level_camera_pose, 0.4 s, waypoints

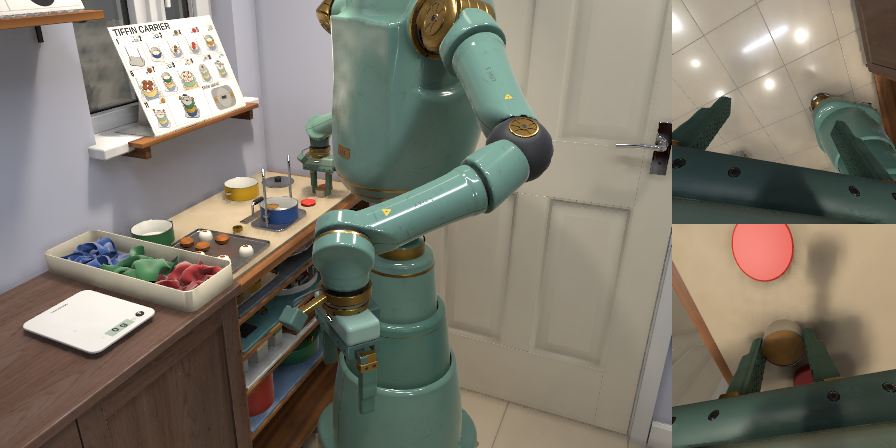R -66 678 1850, 0 100 0, -88 0 47, 41. L 2 530 677, 0 100 0, -41 0 91, 110. Base. Camera 1489, -1 40 92, 100 3 0
R483669713500600500412500547041 L500632419500600500459500591110 B500500500

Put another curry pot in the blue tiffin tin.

R483664713500600500412500547037 L500633419
